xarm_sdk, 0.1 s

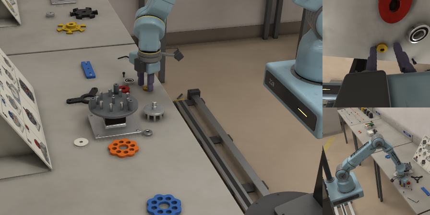R 537 -135 16, 0 0 -100, 34 -94 0, 36. Base. Camera 921 1213 743, -26 -83 -49, -96 29 2
arm.set_servo_cartesian([537.1, -135.2, 16.3, 180.0, 0.1, 19.9])
arm.set_gripper_position(425)
base.move(0.0, 0.0, 0.0)

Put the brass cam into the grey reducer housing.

arm.set_servo_cartesian([536.1, -135.0, 16.4, 180.0, 0.1, 19.9])
arm.set_gripper_position(236)
base.move(0.0, -0.1, 0.0)
